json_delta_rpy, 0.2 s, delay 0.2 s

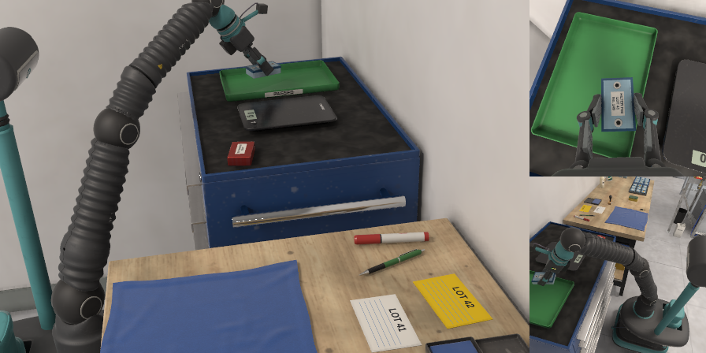R 578 333 1033, 55 16 -82, 29 -96 0, 49. Camera 361 -1412 1605, 10 88 -45, 99 -15 -6

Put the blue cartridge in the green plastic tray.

{"arm": {"position": {"x": -2.0, "y": 11.5, "z": -10.9}, "grip": 0.45}}
